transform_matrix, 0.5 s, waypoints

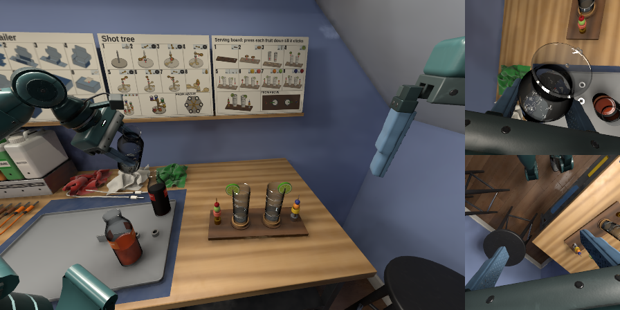R 338 -101 406, 0 0 -100, 0 100 0, 110. L 366 460 297, 55 -10 -83, -80 -37 -48, 59. Base. Head 26 29. Camera 111 40 510, 79 38 -48, 43 -90 0
right matrix: -1.000 0.001 -0.001 0.338 0.001 1.000 0.003 -0.101 0.001 0.003 -1.000 0.406; gripper: 0.110
left matrix: 0.261 -0.795 0.547 0.366 -0.922 -0.373 -0.102 0.460 0.285 -0.478 -0.831 0.297; gripper: 0.059
base: 0.000 0.000 0.000
head: 0.450 0.499

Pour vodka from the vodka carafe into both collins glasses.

right matrix: -1.000 0.001 0.000 0.337 0.001 1.000 0.002 -0.101 0.000 0.002 -1.000 0.406
left matrix: 0.432 -0.732 0.527 0.286 -0.769 -0.604 -0.210 0.551 0.472 -0.314 -0.824 0.291; gripper: 0.046
